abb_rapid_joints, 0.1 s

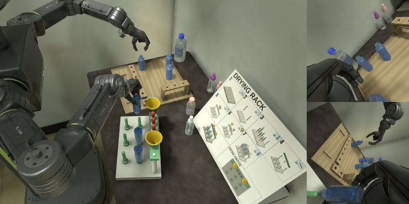R joints 116 65 -112 130 83 -42 -15, 462 -152 210, 43 -10 -90, 23 97 0, 28, tips 12 17 104, 20 57 105, 5 57 105, -8 35 49, -18 34 45. L joints 81 59 -82 109 58 -67 52, 561 237 145, 0 -1 -100, -100 5 0, 32, tips 13 -17 104, 20 -61 105, 5 -62 106, -8 -34 55, -18 -33 50. Torso joints 638. Base. Camera 383 -762 875, 15 65 -75, 97 -24 -1
T_ROB_R: MoveAbsJ [116.3,64.7,-112.4,130.0,82.6,-42.4,-15.1], vmax, fine, tool0;
T_ROB_R: g_MoveTo 27.8;
T_ROB_R: Set_thumb [11.7,16.7,104.3];
T_ROB_R: Set_index [20.2,57.0,105.3];
T_ROB_R: Set_middle [4.7,57.2,105.0];
T_ROB_R: Set_ring [-8.3,34.7,49.4];
T_ROB_R: Set_little [-18.1,34.3,44.9];
T_ROB_L: MoveAbsJ [80.7,59.0,-81.6,108.7,57.6,-66.8,52.1], vmax, fine, tool0;
T_ROB_L: g_MoveTo 32.0;
T_ROB_L: Set_thumb [12.5,-16.9,104.3];
T_ROB_L: Set_index [20.2,-61.2,104.7];
T_ROB_L: Set_middle [4.8,-61.9,105.7];
T_ROB_L: Set_ring [-8.0,-34.1,55.3];
T_ROB_L: Set_little [-17.9,-32.6,49.8];
Set_torso [637.8];
Set_base [0.0,0.0,0.0];

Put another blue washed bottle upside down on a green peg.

T_ROB_R: MoveAbsJ [113.6,64.7,-113.6,130.0,78.7,-40.6,-14.0], vmax, fine, tool0;
T_ROB_R: g_MoveTo 13.3;
T_ROB_R: Set_thumb [11.9,24.5,103.2];
T_ROB_R: Set_index [20.1,53.4,104.6];
T_ROB_R: Set_middle [5.5,54.3,104.6];
T_ROB_R: Set_ring [-8.4,34.8,49.2];
T_ROB_R: Set_little [-17.6,33.5,45.6];
T_ROB_L: MoveAbsJ [79.0,58.8,-82.4,108.4,55.3,-65.6,52.6], vmax, fine, tool0;
T_ROB_L: g_MoveTo 32.3;
T_ROB_L: Set_thumb [12.5,-16.4,104.3];
T_ROB_L: Set_index [20.2,-61.3,104.7];
T_ROB_L: Set_middle [4.8,-62.0,105.7];
T_ROB_L: Set_ring [-8.1,-34.2,54.8];
T_ROB_L: Set_little [-17.7,-32.6,49.8];
Set_base [0.0,-0.1,0.0];
